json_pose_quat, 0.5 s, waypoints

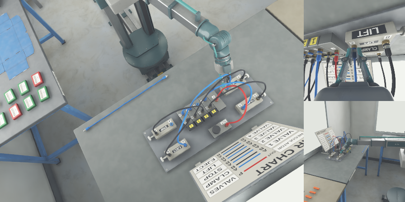R 910 116 72, 59 -16 -79, 26 97 0, 12. Base. Camera 1158 -243 1066, -36 1 -93, 51 84 -19
{"arm": {"position": [0.910, 0.116, 0.072], "rotation": [0.317, 0.123, 0.939, -0.043], "gripper": 0.012}, "base": [0.000, 0.000, 0.000]}

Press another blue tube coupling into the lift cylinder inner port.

{"arm": {"position": [0.909, 0.116, 0.074], "rotation": [0.314, 0.123, 0.940, -0.043], "gripper": 0.027}}
